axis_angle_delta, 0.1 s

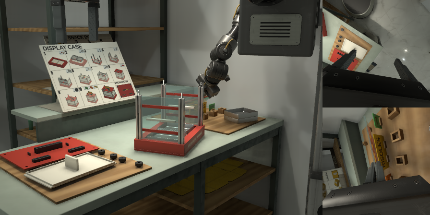R 443 -567 116, 51 -54 -67, -68 23 -70, 4. L 433 420 427, 0 0 -100, 0 100 0, 110. Base. Camera -50 1121 454, 37 -90 -22, -92 -38 0

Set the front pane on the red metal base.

right position: -0.1 0.0 1.6; rotation: -0.24 -0.97 -0.01 0.3; gripper: 0.0
left position: -0.1 0.0 0.0
